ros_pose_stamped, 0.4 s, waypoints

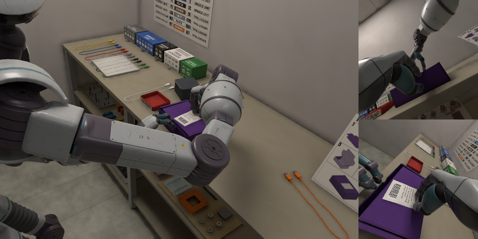R 784 -17 945, 1 -1 -100, 8 100 -1, 21, tips 21 38 153, 30 78 154, 6 80 155. L 620 -21 907, 87 -6 -49, -49 3 -87, 24, tips 21 -36 153, 30 -80 155, 6 -81 154. Base. Camera 11 -875 1697, 50 65 -57, 81 -58 6
right_pose: {position: {x: 0.7836, y: -0.0169, z: 0.9450}, orientation: {x: 0.041, y: 0.999, z: -0.004, w: 0.003}}
right_gripper: {position: 0.0207}
right_thumb: {thumb_x: 0.0211, thumb_y: 0.0378, thumb_z: 0.1528}
right_index: {index_x: 0.0296, index_y: 0.0784, index_z: 0.1544}
right_middle: {middle_x: 0.0063, middle_y: 0.0796, middle_z: 0.1547}
left_pose: {position: {x: 0.6200, y: -0.0208, z: 0.9065}, orientation: {x: -0.592, y: 0.628, z: -0.368, w: 0.344}}
left_gripper: {position: 0.0240}
left_thumb: {thumb_x: 0.0215, thumb_y: -0.0360, thumb_z: 0.1531}
left_index: {index_x: 0.0298, index_y: -0.0803, index_z: 0.1545}
left_middle: {middle_x: 0.0061, middle_y: -0.0806, middle_z: 0.1542}
base: {forward: 0.0000, left: 0.0000, turn_left: 0.000}

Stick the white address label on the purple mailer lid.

right_pose: {position: {x: 0.7659, y: -0.0180, z: 0.9408}, orientation: {x: 0.041, y: 0.999, z: -0.009, w: 0.001}}
right_gripper: {position: 0.0097}
right_thumb: {thumb_x: 0.0222, thumb_y: 0.0448, thumb_z: 0.1518}
right_index: {index_x: 0.0295, index_y: 0.0732, index_z: 0.1534}
right_middle: {middle_x: 0.0064, middle_y: 0.0763, middle_z: 0.1536}
left_pose: {position: {x: 0.6330, y: -0.0215, z: 0.8963}, orientation: {x: -0.593, y: 0.629, z: -0.368, w: 0.343}}
left_gripper: {position: 0.0239}
left_thumb: {thumb_x: 0.0218, thumb_y: -0.0360, thumb_z: 0.1530}
left_middle: {middle_x: 0.0051, middle_y: -0.0799, middle_z: 0.1550}
base: {forward: 0.0001, left: -0.0002, turn_left: 0.000}
